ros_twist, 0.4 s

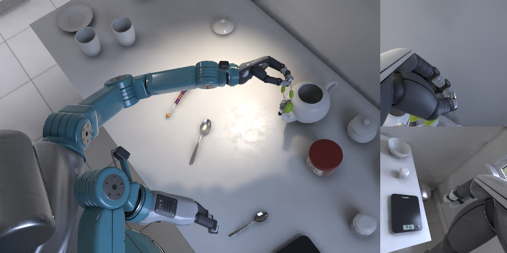R 407 40 1242, 0 0 -100, 100 0 0, 96, tips 15 -12 123, 21 106 124, 4 106 125. L 600 512 1058, 89 -46 -6, -45 -89 9, 0, tips 16 -39 124, 22 -55 125, 4 -53 124. Camera 543 -168 2059, -16 45 -88, 98 15 -11

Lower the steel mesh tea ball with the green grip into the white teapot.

right_twist: {linear: {x: 0.000, y: 0.000, z: 0.000}, angular: {x: 0.00, y: 0.00, z: 0.00}}
right_gripper: {position: 0.096}
right_thumb: {thumb_x: 0.000, thumb_y: 0.000, thumb_z: 0.000}
right_index: {index_x: 0.000, index_y: 0.000, index_z: 0.000}
right_middle: {middle_x: 0.000, middle_y: 0.000, middle_z: 0.000}
left_twist: {linear: {x: 0.072, y: 0.045, z: 0.005}, angular: {x: -0.06, y: -0.06, z: 0.69}}
left_gripper: {position: 0.000}
left_thumb: {thumb_x: 0.000, thumb_y: 0.000, thumb_z: 0.000}
left_index: {index_x: 0.000, index_y: 0.000, index_z: 0.000}
left_middle: {middle_x: 0.000, middle_y: 0.000, middle_z: 0.000}
